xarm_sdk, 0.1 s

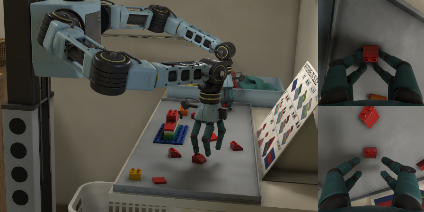R 511 -235 59, 0 0 -100, 42 91 0, 45, tips 19 -31 131, 19 31 131, -19 31 131, -19 -31 131. L 541 366 23, 0 0 -100, 39 -92 0, 30, tips 19 23 131, 19 -24 131, -19 -17 131, -19 14 131. Base. Camera 552 -1675 559, -12 96 -26, 99 13 3
right.set_servo_cartesian([511.3, -234.7, 58.5, -179.9, 0.1, 155.0])
right.set_gripper_position(346)
right.move_thumb(18.8, -31.0, 131.1)
right.move_index(18.6, 30.7, 131.3)
right.move_middle(-18.6, 31.3, 131.2)
right.move_ring(-18.6, -30.7, 131.2)
left.set_servo_cartesian([541.0, 365.9, 23.1, -180.0, 0.2, 23.1])
left.set_gripper_position(232)
left.move_thumb(18.8, 22.5, 130.5)
left.move_index(18.6, -24.1, 130.7)
left.move_middle(-18.6, -17.0, 131.4)
left.move_ring(-18.6, 13.9, 131.1)
base.move(0.0, 0.0, 0.0)

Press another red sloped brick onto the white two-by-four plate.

right.set_servo_cartesian([511.4, -234.8, 58.4, -179.9, 0.0, 155.0])
right.set_gripper_position(348)
right.move_thumb(18.8, -30.8, 131.4)
right.move_index(18.6, 31.0, 131.4)
right.move_middle(-18.6, 31.2, 131.6)
right.move_ring(-18.6, -31.0, 131.3)
left.set_servo_cartesian([541.4, 365.6, 22.4, -180.0, 0.2, 23.2])
left.set_gripper_position(243)
left.move_thumb(18.8, 23.4, 130.6)
left.move_index(18.6, -25.1, 130.7)
left.move_middle(-18.6, -11.0, 131.0)
left.move_ring(-18.6, 8.9, 131.1)
base.move(-0.1, 0.0, 0.0)
